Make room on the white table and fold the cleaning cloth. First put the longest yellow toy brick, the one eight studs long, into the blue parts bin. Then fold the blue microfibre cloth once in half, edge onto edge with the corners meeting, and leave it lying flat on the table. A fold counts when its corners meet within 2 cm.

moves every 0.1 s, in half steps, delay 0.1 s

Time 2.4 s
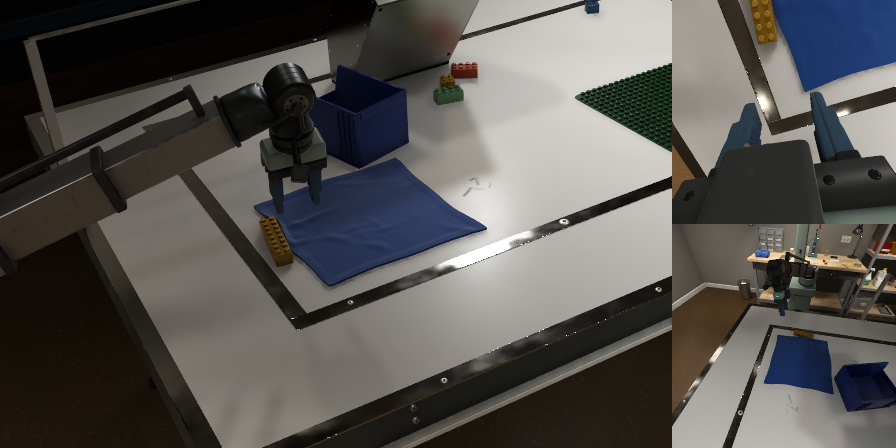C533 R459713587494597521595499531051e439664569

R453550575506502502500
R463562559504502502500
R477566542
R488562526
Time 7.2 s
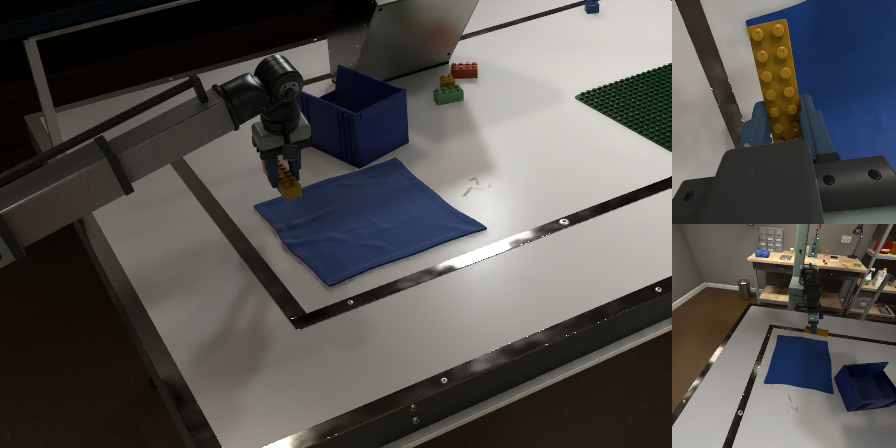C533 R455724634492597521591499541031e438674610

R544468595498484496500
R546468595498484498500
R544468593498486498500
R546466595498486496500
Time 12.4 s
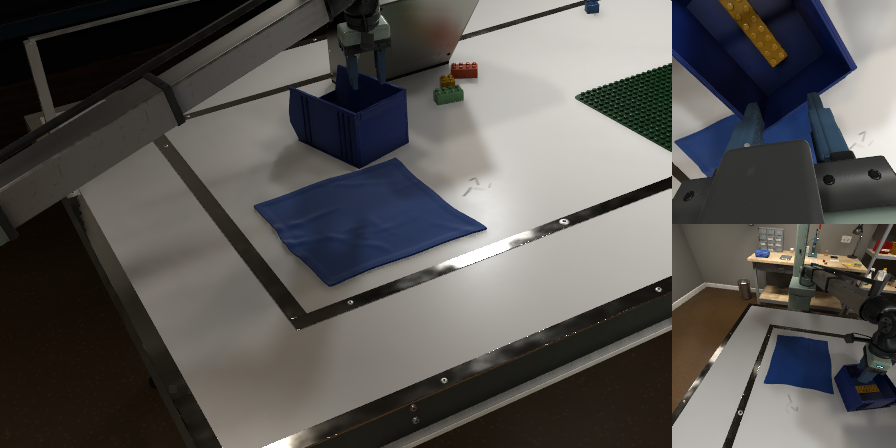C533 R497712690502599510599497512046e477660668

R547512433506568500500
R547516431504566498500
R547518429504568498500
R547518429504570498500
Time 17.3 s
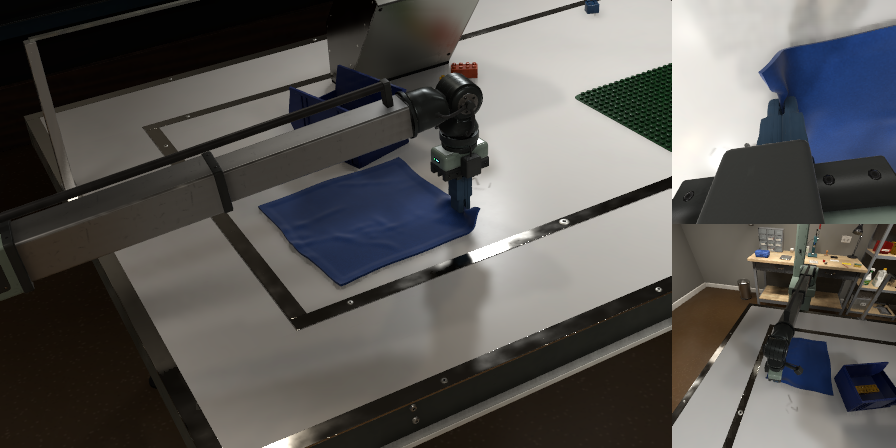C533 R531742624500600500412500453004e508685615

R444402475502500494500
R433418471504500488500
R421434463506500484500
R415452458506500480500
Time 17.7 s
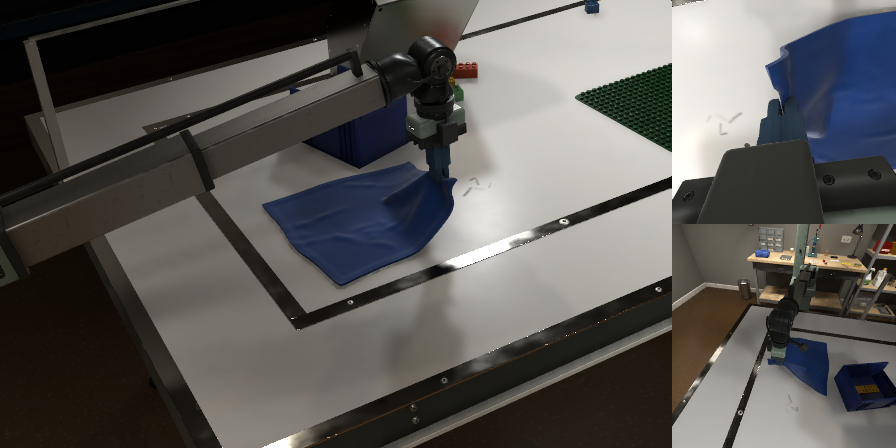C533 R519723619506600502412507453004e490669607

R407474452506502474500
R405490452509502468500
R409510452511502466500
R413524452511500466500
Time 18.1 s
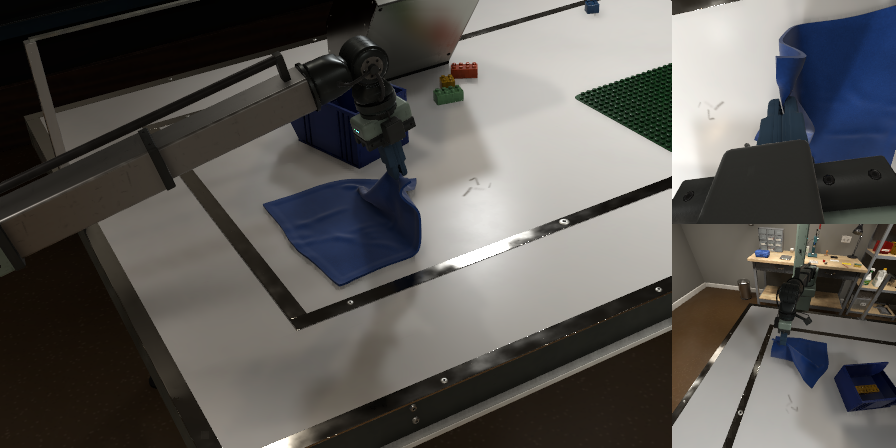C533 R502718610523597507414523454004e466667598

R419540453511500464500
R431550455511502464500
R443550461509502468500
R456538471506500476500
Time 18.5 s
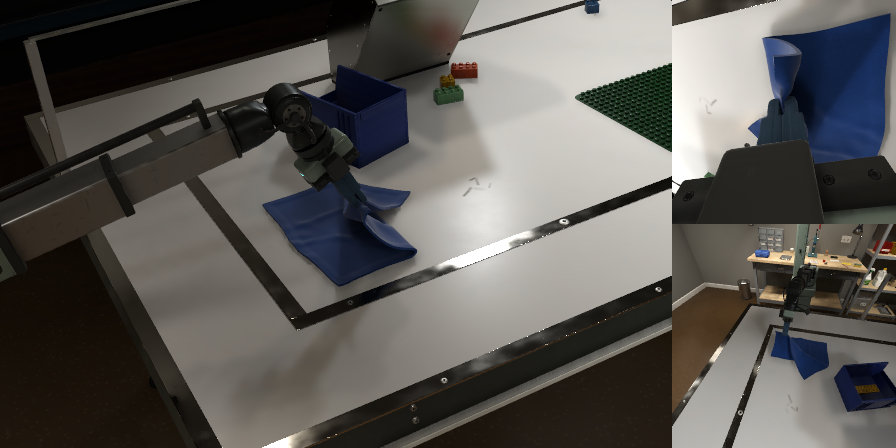C533 R483727599549586514424550458004e429684581

R476520486504500488500
R492506496
hold
hold
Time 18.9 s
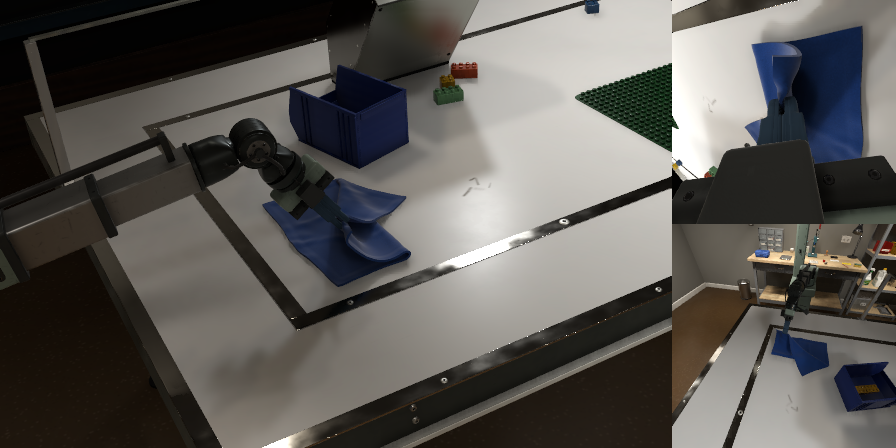C533 R479731597556581516429557460004e424688579

hold
R500500500500500498500
R498502498
R490526486500504500500
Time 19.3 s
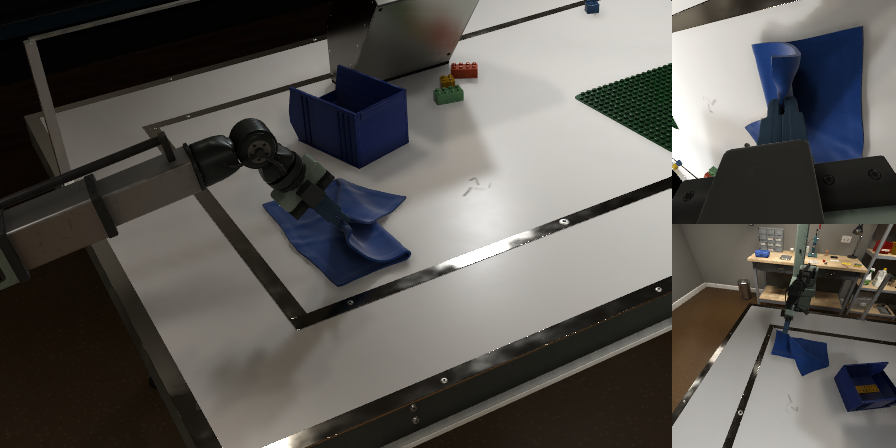C533 R479731596556581516429557459004e423688579

R482552472500506500500
R478562474
R478554484500504500500
R482548494
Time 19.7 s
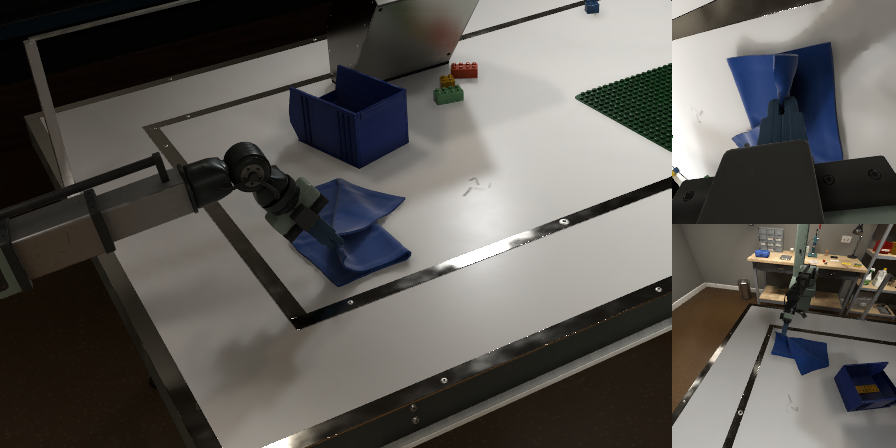C533 R475742592557581514427557462004e419698575

R486538500
R492524502
R496508502
hold
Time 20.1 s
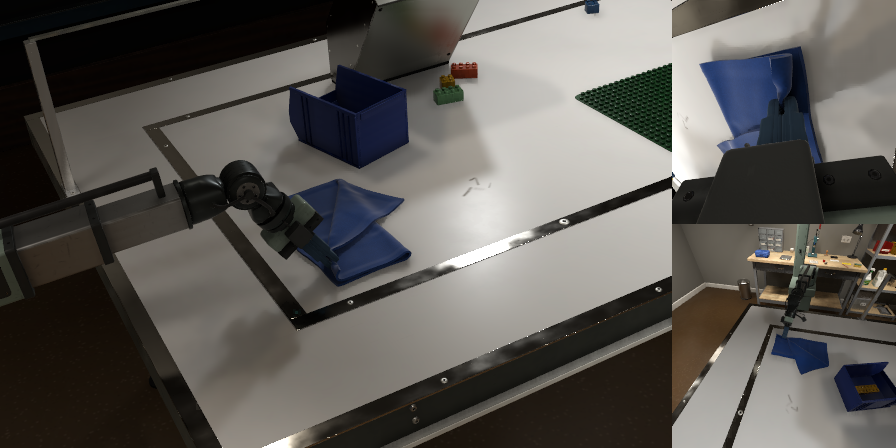C533 R473748592557581514427557462004e417703576

hold
R500500500500500500514
hold
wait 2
R498498500
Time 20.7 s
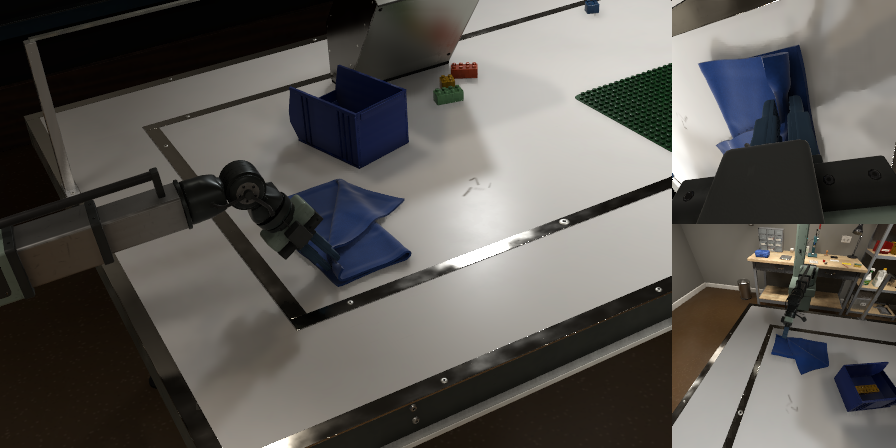C533 R473748592557581514427557462018e417703576

R486476498498500510500
R474450500496502522518
R494446526496504526500
R525458558496506528500
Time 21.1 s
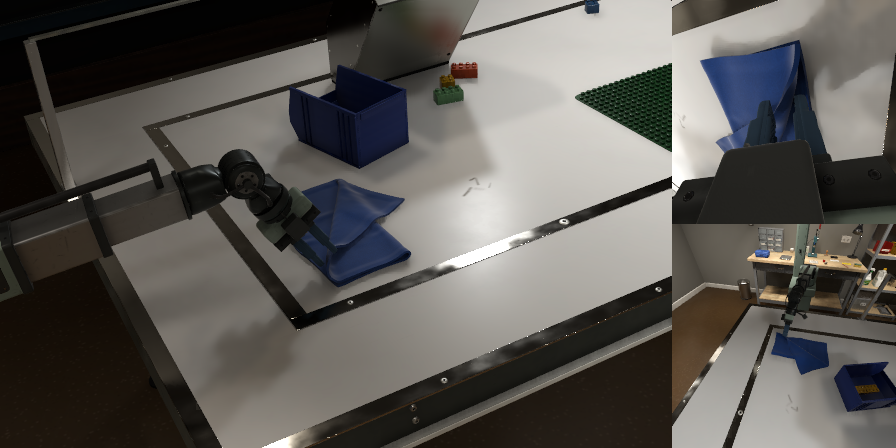C533 R469741592548587511421549462031e420693579

R551474579496508526500
R560478587496508524500
R562484587496506524500
R562484587498506524500
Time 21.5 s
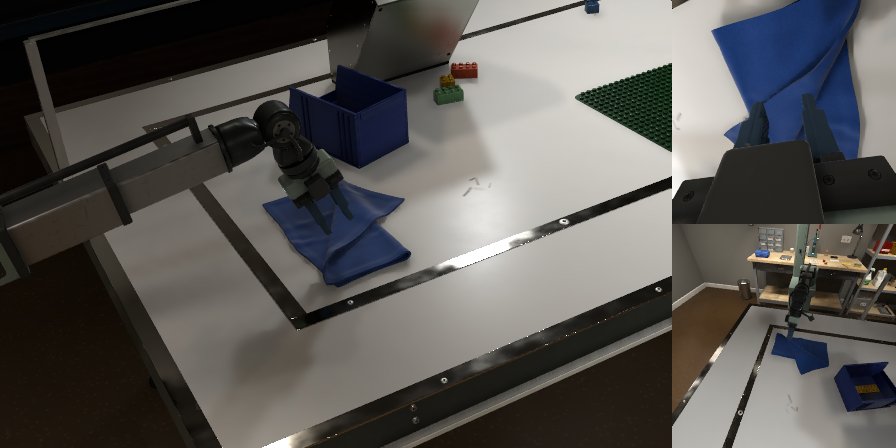C533 R480735609532594507412532465036e442684598

R562482589498508522500
R562480591498508522500
R561480585498508522500
R562480587496508522500
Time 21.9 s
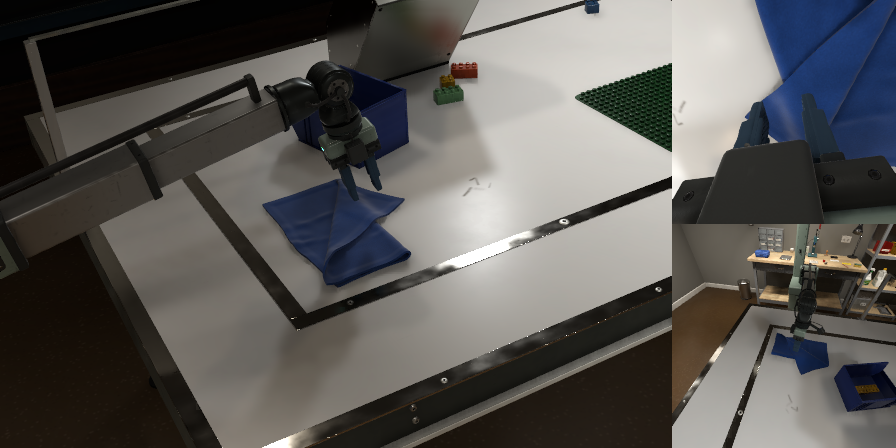C533 R493731627516599503406516470036e465678617

R559496581496506522500
R553518573498506520500
R537540551500504514500
R516552524
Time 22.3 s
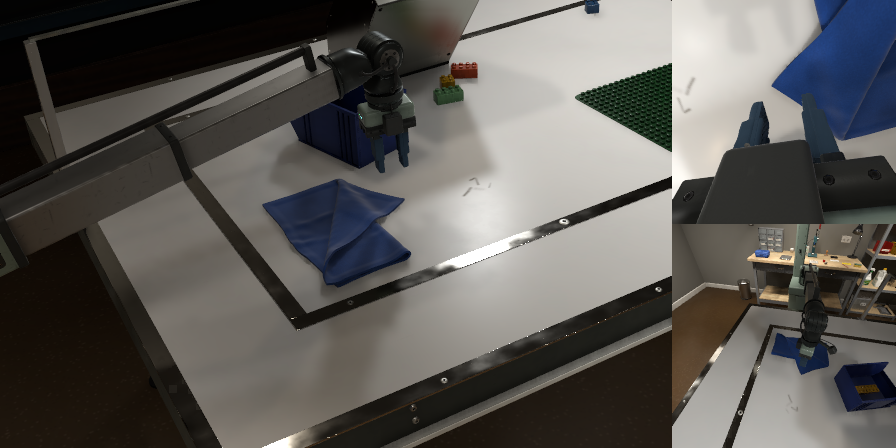C533 R505732644501600500403501474036e484680633

R504538506
R500514502
hold
hold
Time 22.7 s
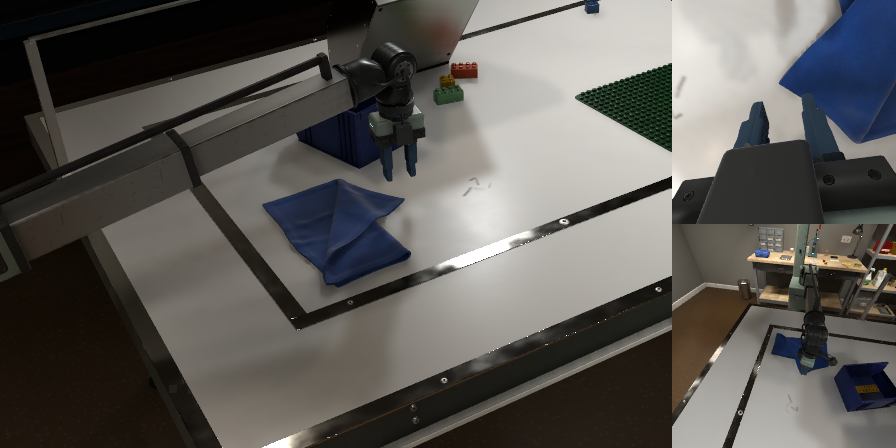C533 R506739646500600500403500474036e484684634

R498524494
R496546488
R496550490
R496538494
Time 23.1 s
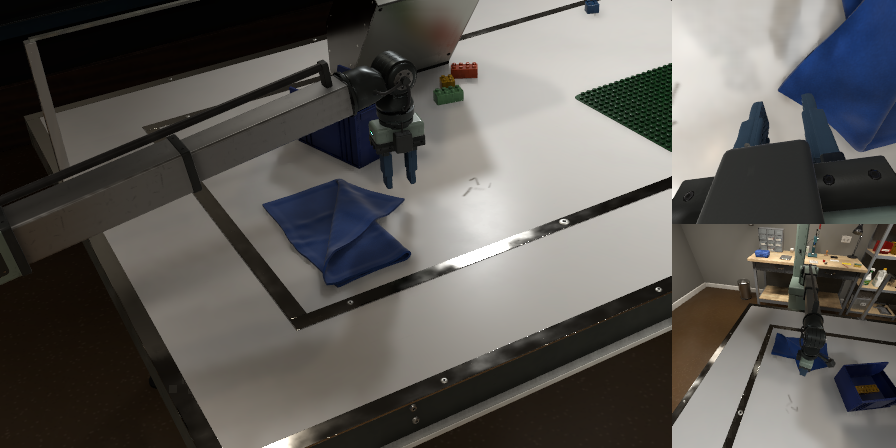C533 R506744644500600500403500474036e484689633

R498532496
R500528498
R500518500
hold
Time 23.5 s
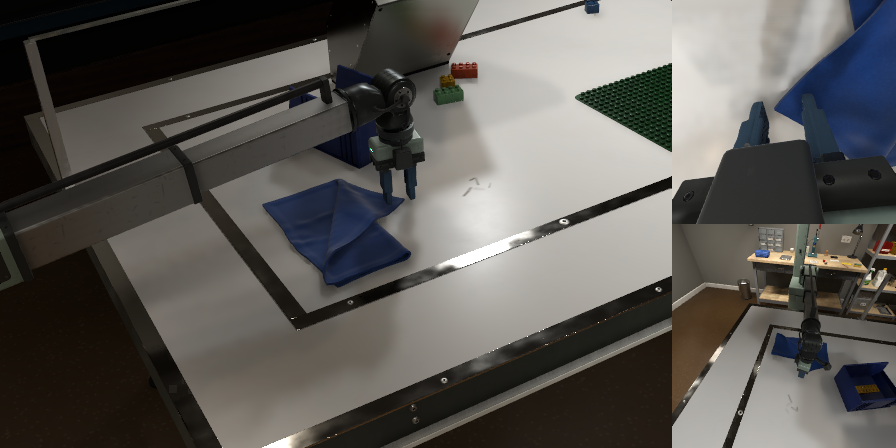C533 R505751643500600501403500474036e483696632

R500504500500500500464
hold
hold
hold
hold
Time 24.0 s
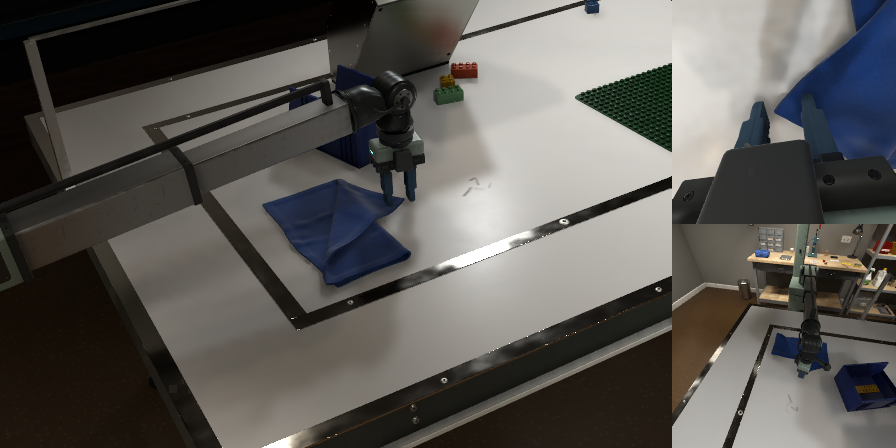C533 R505751643500600500403500474025e484696632

hold
hold
hold
hold
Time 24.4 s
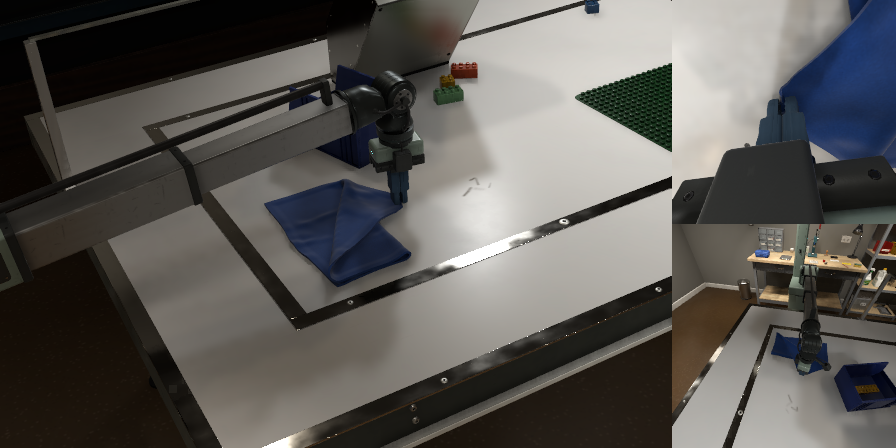C533 R505751643500600501403500474005e483696632

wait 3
R484476502500504496500
R466448503500506494500
R446432503500508490500
R436434505498510488500
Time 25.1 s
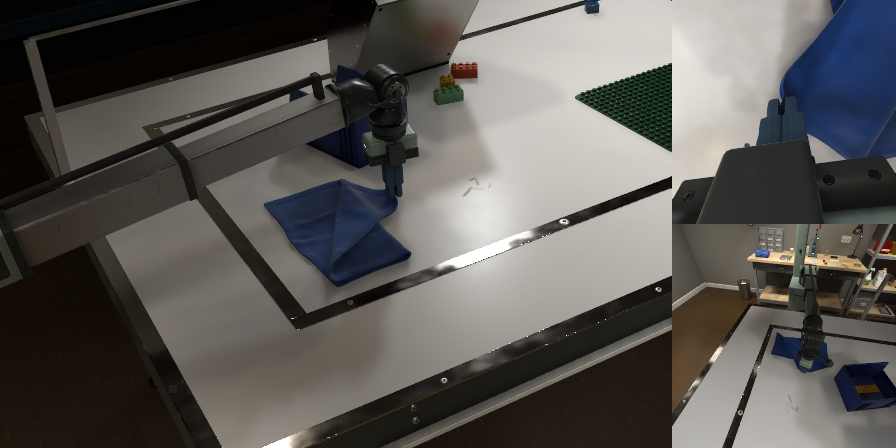C533 R501744644503600501403503477005e475688632

R422436505498518480500
R420450505498524474500
R410460506501528468500
R412476508501528468500
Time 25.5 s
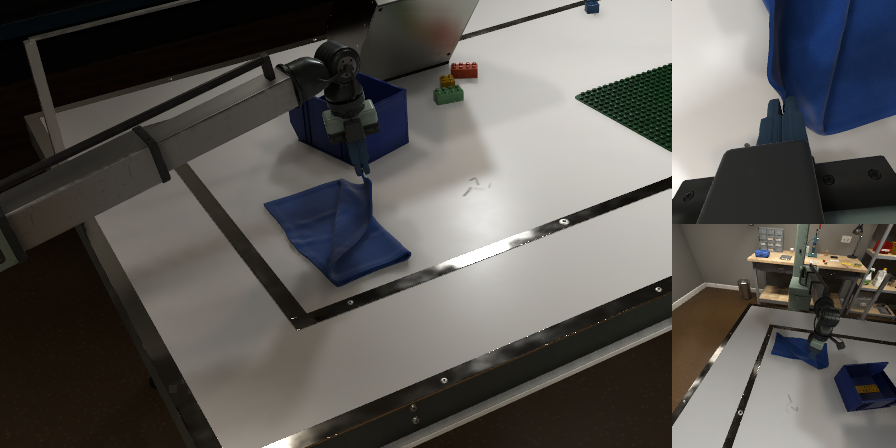C533 R484732645519598498402518491004e449679634

R414492506501526470500
R420506505498524474500
R424520503498522476500
R428528503498520476500
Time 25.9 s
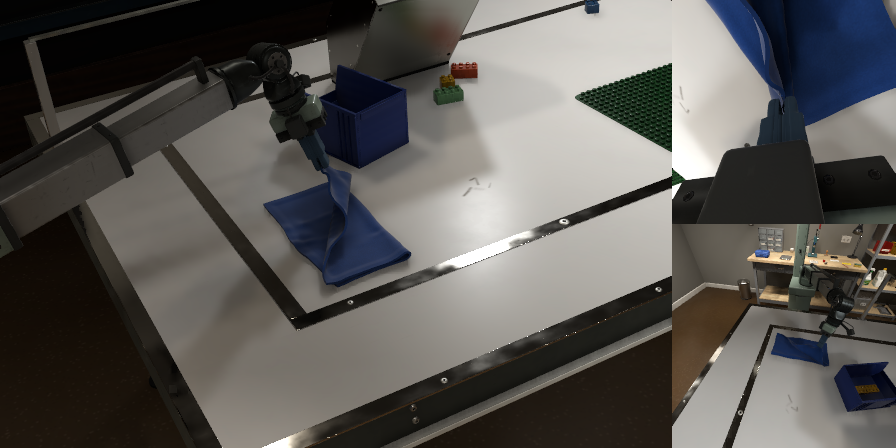C533 R468731646536593493407537507004e428681636

R428536501500520478500
R432536501500518480500
R440532501500516480500
R452526501500514484500
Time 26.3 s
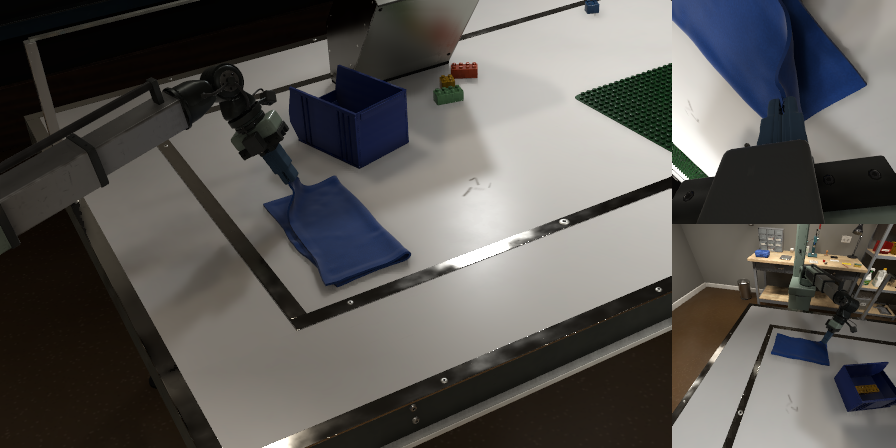C533 R451738647551585486418553521004e402693639

R472516500
hold
hold
hold
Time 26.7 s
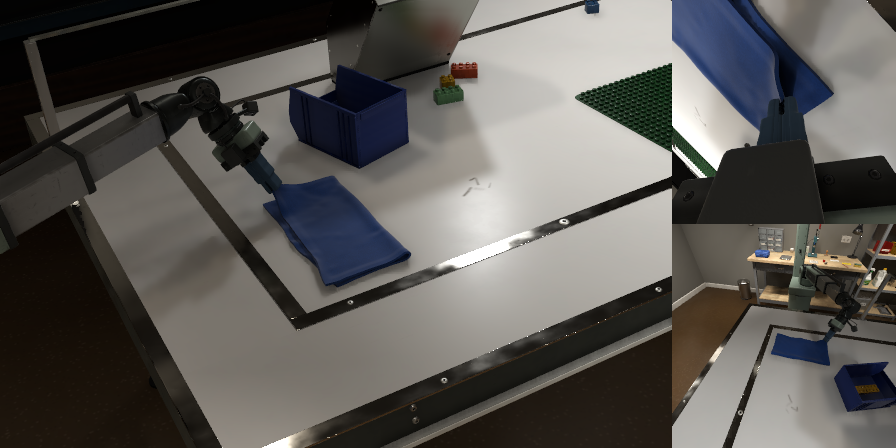C533 R446741647555582484422557524004e397696639

R492514504
R486528508
R482532510
R484528510
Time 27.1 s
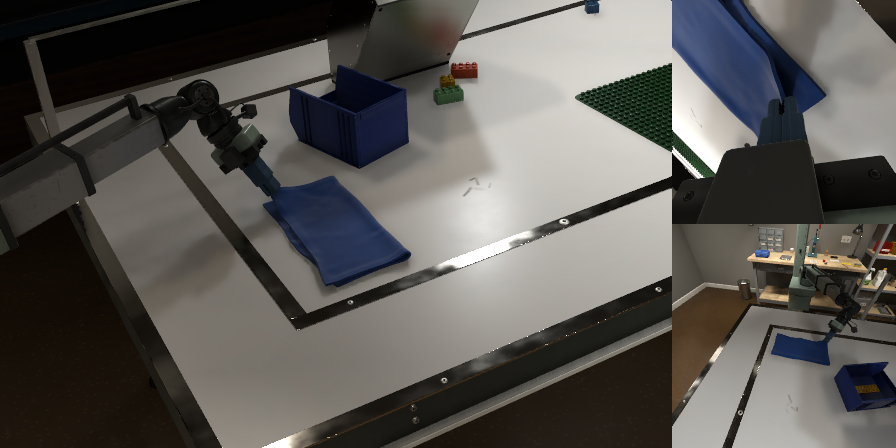C533 R445744648555582484422557524004e396699640

R488518508
hold
R500500500
hold
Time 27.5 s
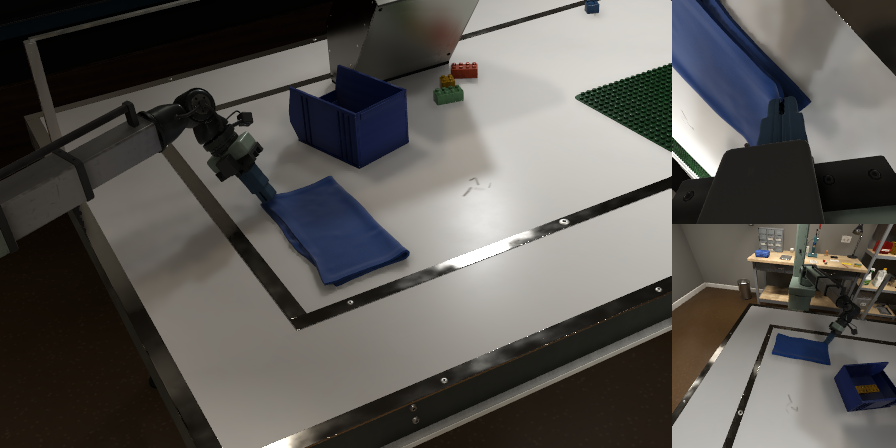C533 R443748649554582484421557524004e394702641

R500500500500502498515
hold
R500500500500500500500
hold
hold
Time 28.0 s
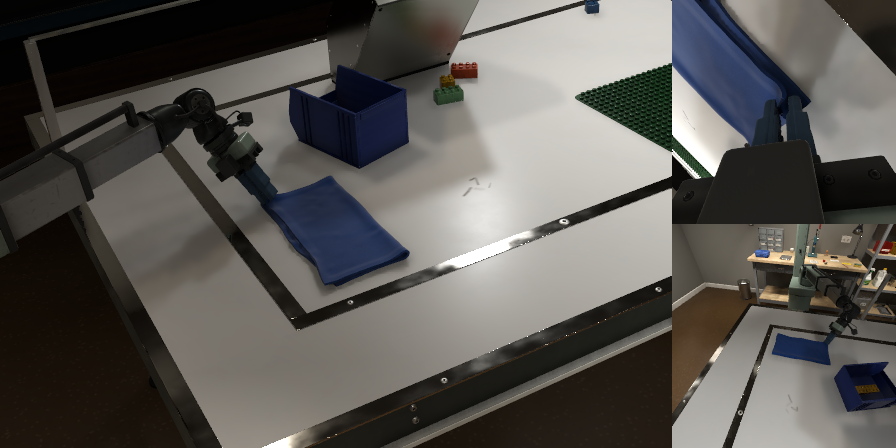C533 R443748649555582483422557525019e393702641

hold
R498496502
R486476504502500508500
R474456508506500518514
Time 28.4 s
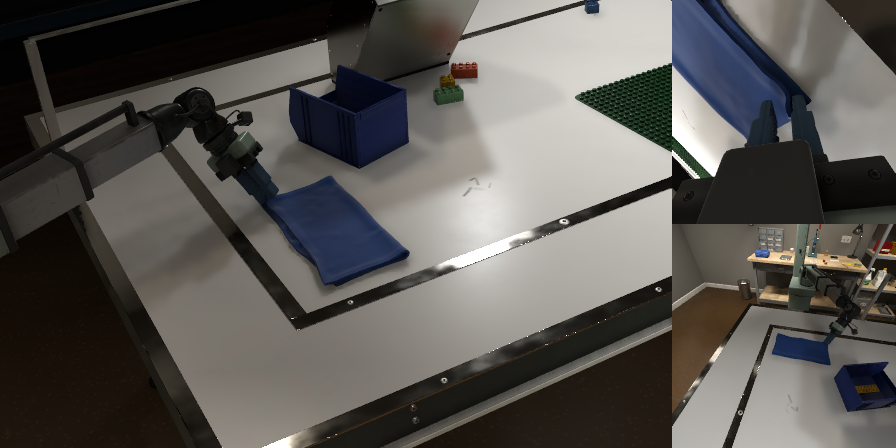C533 R442746649553583484421556525019e393700641

R474440508509500530500
R482438506511500538500
R492436502513500548500
R500438498515500554500
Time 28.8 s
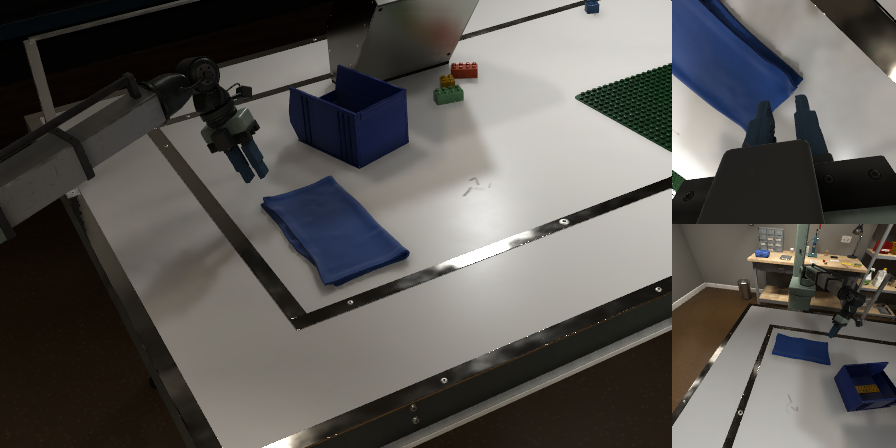C533 R437733651529595491409530529032e402682639

R504442498515500550500
R504452498513500540500
R502472498508500524500
hold
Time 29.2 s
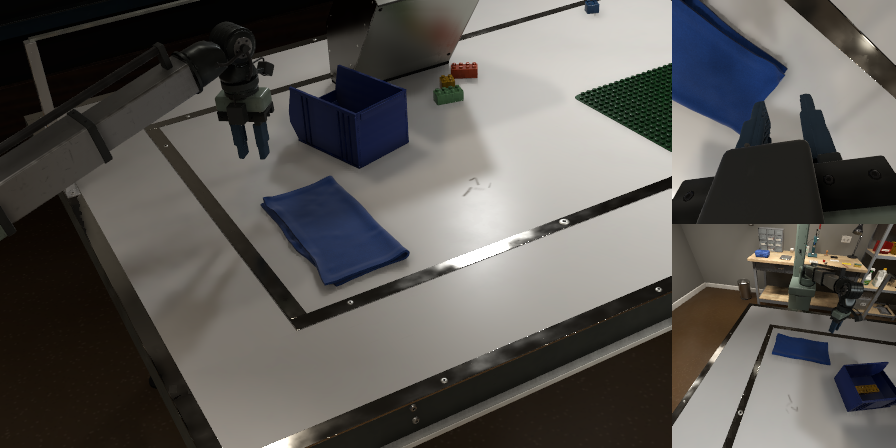C533 R438723650501600500405501530033e418671635

R500500500500500502500
hold
R502500494500498500500
R513504468500480498500
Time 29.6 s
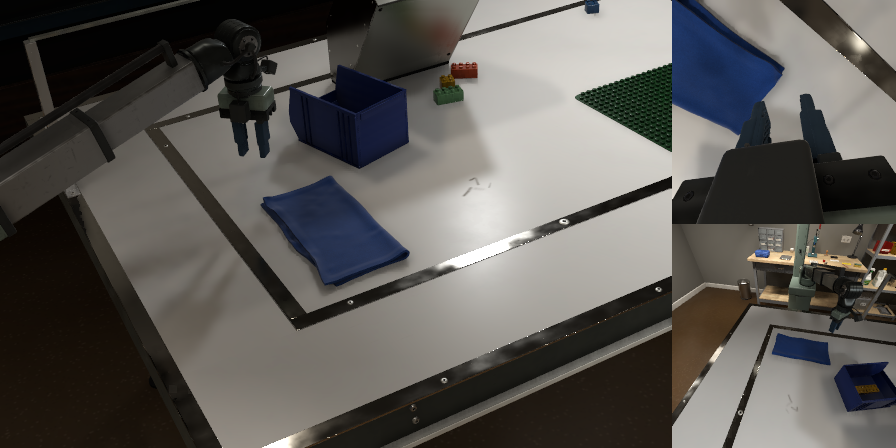C533 R438723650500600500404500529033e419671635

R527508438502462498500
R535510419502448498500
R540512409502440496500
R542512403502438496500
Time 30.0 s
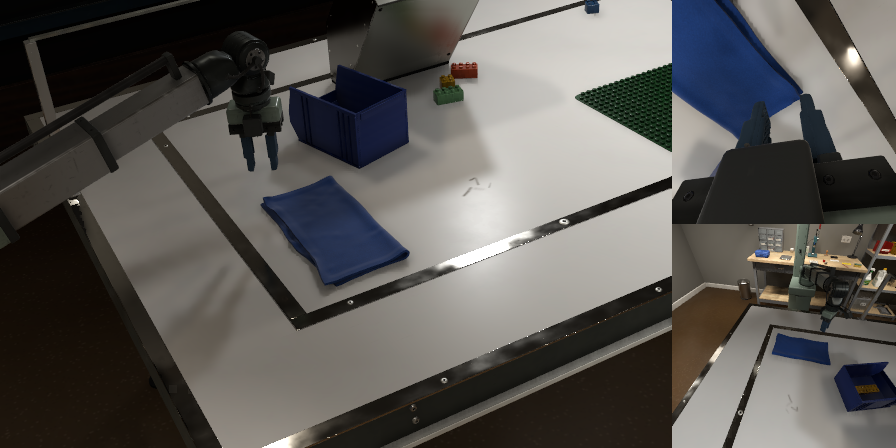C533 R445725634502600502400502495033e423673620

R544512399502436496500
R544512401500436496500
R542512401500436496500
R542512401500436496500
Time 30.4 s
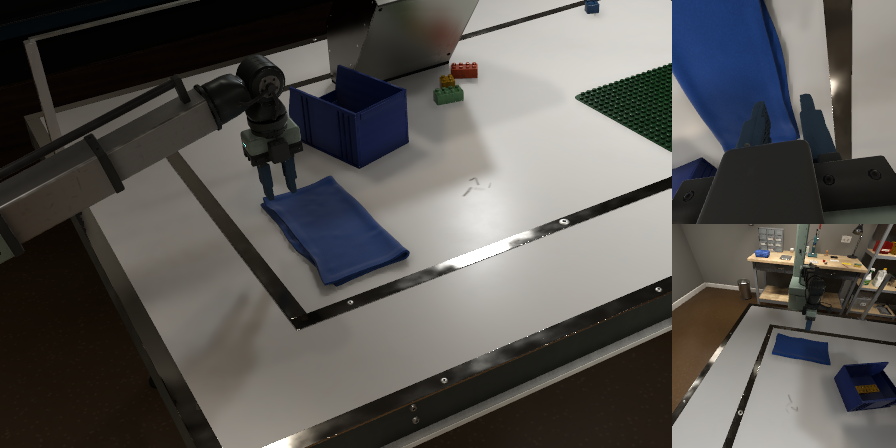C533 R453727615503600504411504455033e428675605

R542510403502438496500
R544510401502438496500
R542512403500438496500
R538522409500440496500
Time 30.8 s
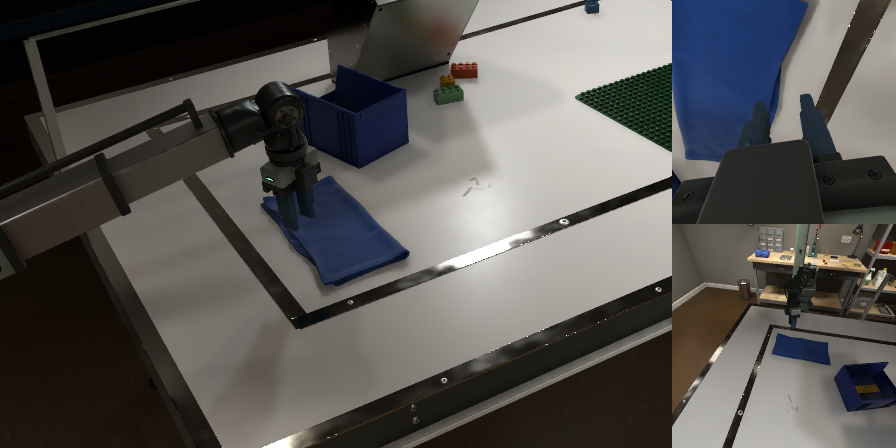C533 R462730591503600507445508417033e438678580

R531534423500446496500
R519546450500466498500
R508550476
R502532494
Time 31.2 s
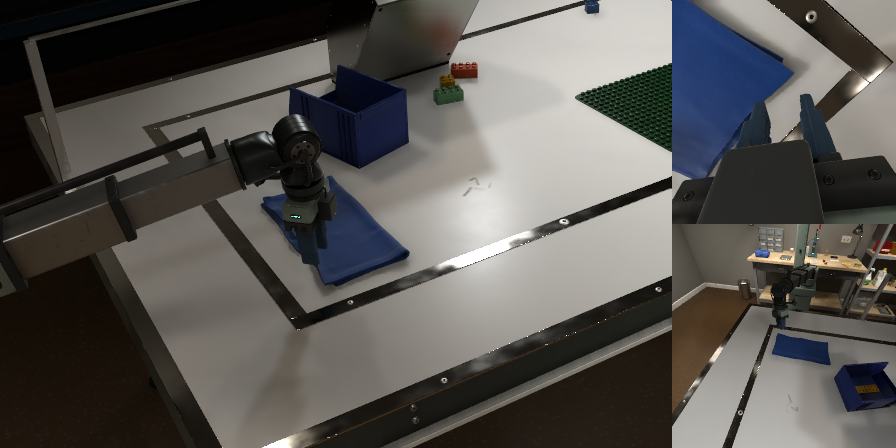C533 R467739580502600509468509406033e442685569

R500512498
hold
hold
R504520500
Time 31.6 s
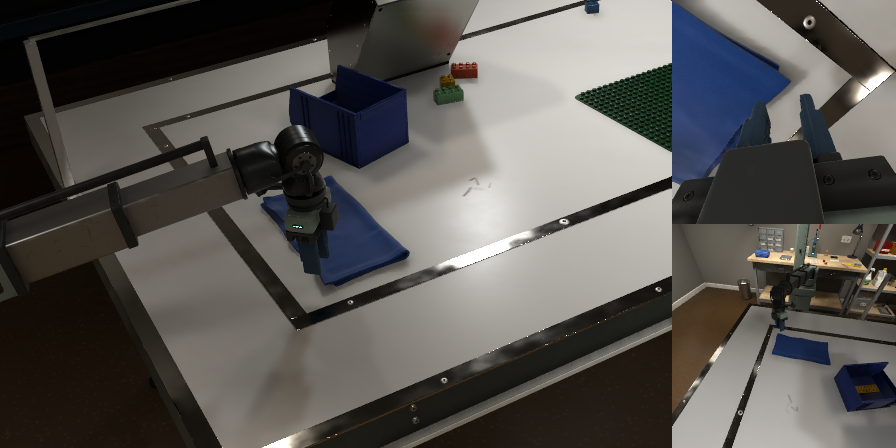C533 R467740580503600508468509406033e442687569

R506540498
R506542498
R504532498
R502528500
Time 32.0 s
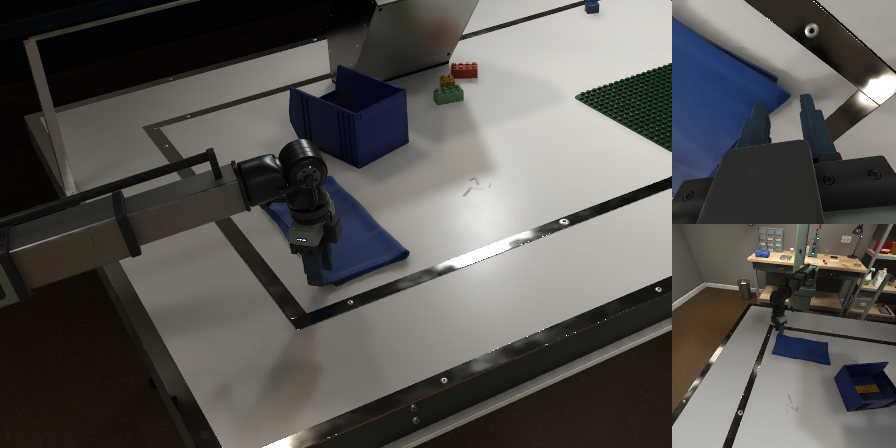C533 R468748579502600508468508406033e443693568

R500526500
R498516500
hold
hold
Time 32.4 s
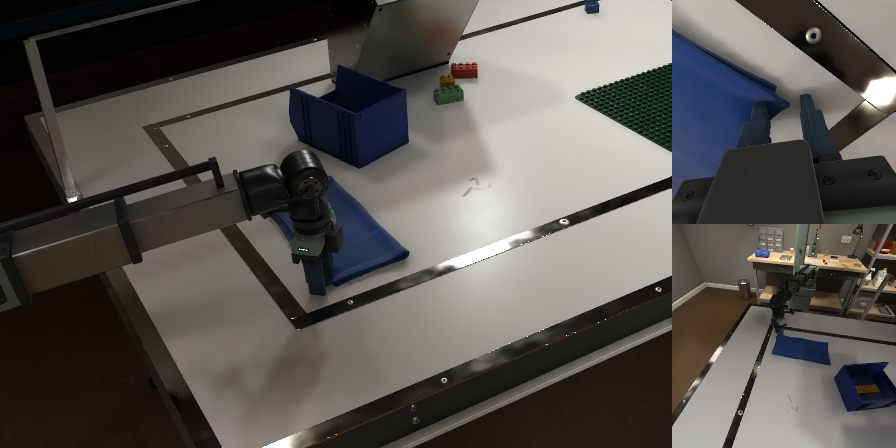C533 R468751579503600508468509406033e443696568

R500502500500500500489
hold
hold
hold
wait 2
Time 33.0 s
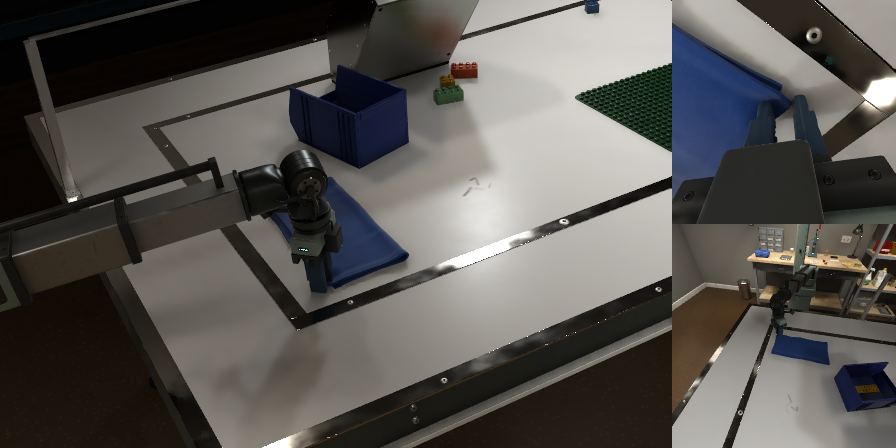C533 R468751579503600509468509406022e442696568

R500504502500500502490
R502502506
R504502508498500500493
R504502510498500500494
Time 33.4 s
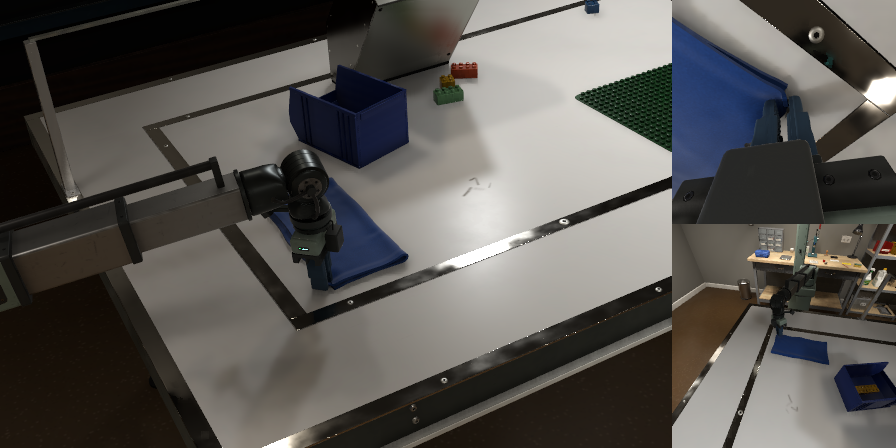C533 R468751580503600509468509406008e443696569

R504502510
R504502512
hold
hold
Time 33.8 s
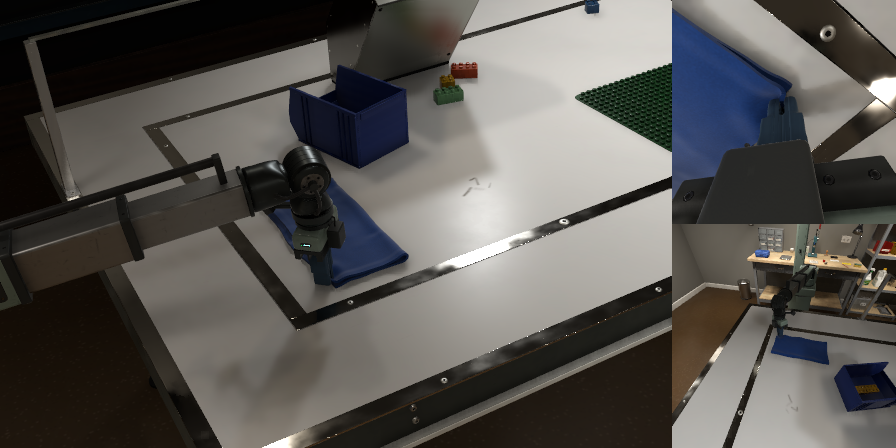C533 R469751582503600508468509406003e444696571

hold
R510486504516500496500
R520468508530500491500
R532468511540500487500
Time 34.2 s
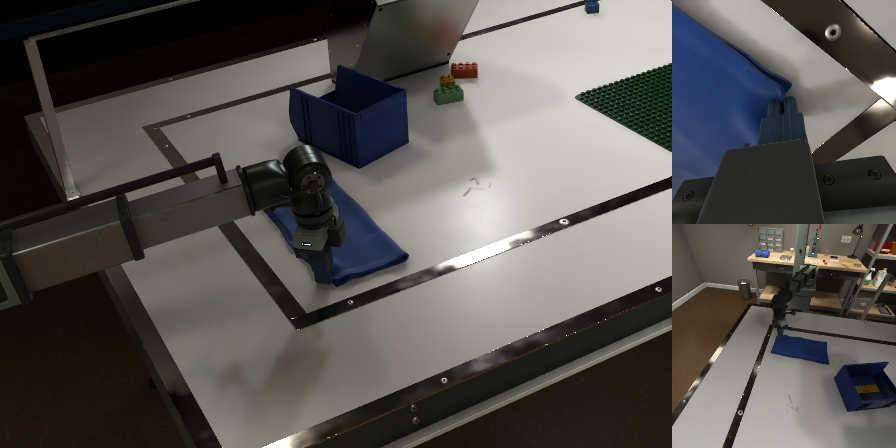C533 R471749583505599516468516407003e444694566

R538478513544500485500
R528488508530500491500
hold
R502498502502500498500
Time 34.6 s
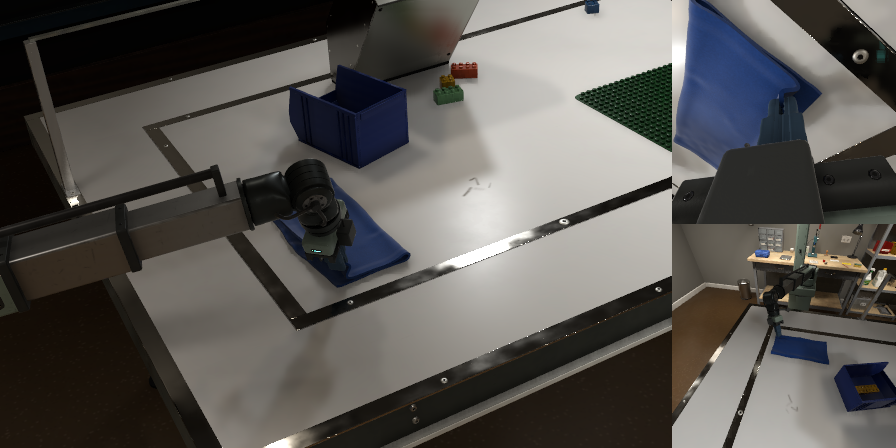C533 R476745585512592538470540413003e445695558

hold
hold
R500506502508498492500
R502510502518494486500
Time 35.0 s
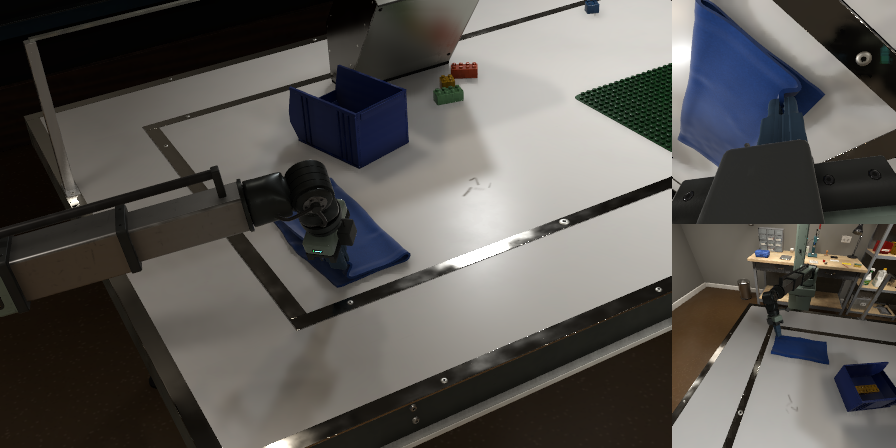C533 R477744585513591539471541414003e445695558

R504510502522492482500
R506510502520494480500
R504510502520494482500
R502508502518494484500
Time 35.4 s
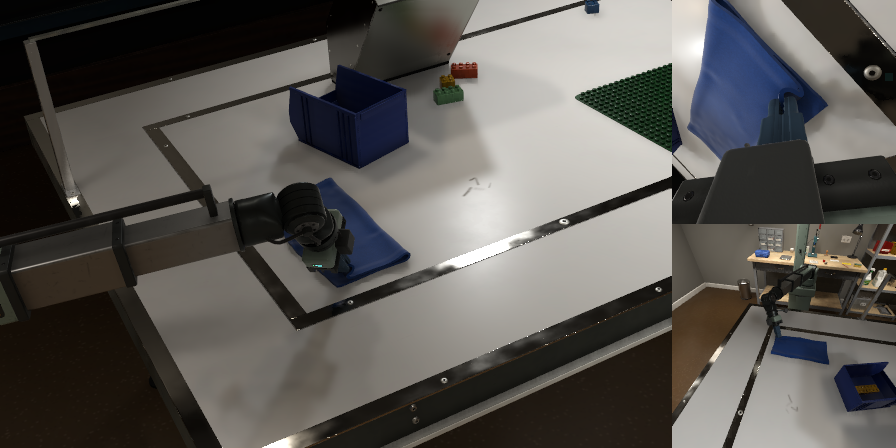C533 R477747586523582553482557420003e439702550

R502504502510496490500
hold
hold
hold
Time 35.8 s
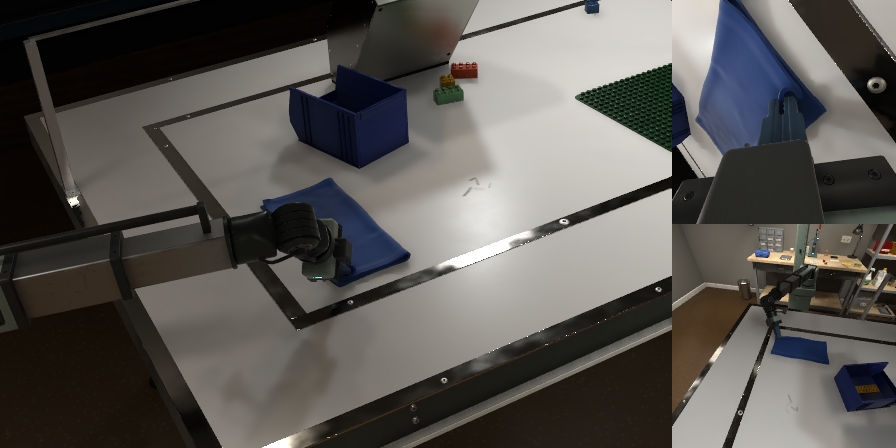C533 R478748586526577559487563423003e438705549

R500482498498502506500
R498462496494502510500
R498450494490502512500
R498450494490502512500
